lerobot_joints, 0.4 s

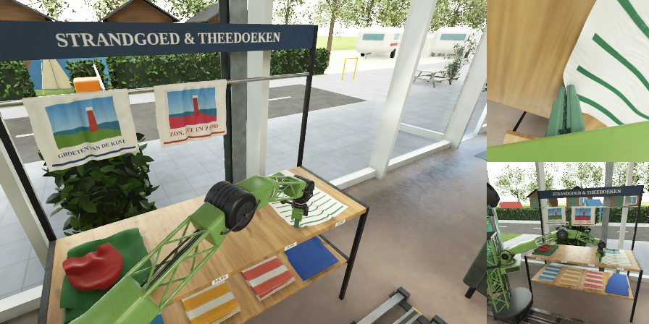R joints 18 67 47 1 65 -113, 1105 -337 775, 2 0 -100, 100 8 2, 2. Torso joints 547. Base. Camera 122 -499 1633, 81 37 -46, 41 -91 0
{"j1.pos": 18.0, "j2.pos": 66.7, "j3.pos": 46.7, "j4.pos": 0.6, "j5.pos": 65.3, "j6.pos": -113.0, "grip.pos": 2, "t1.pos": 546.8, "forward.pos": 0.0, "left.pos": 0.0, "turn_left.pos": 0.0}

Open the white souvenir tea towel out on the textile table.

{"j1.pos": 18.2, "j2.pos": 62.6, "j3.pos": 56.7, "j4.pos": -4.4, "j5.pos": 60.7, "j6.pos": -110.9, "grip.pos": 0, "t1.pos": 546.7, "forward.pos": 0.2, "left.pos": -0.1, "turn_left.pos": 0.0}
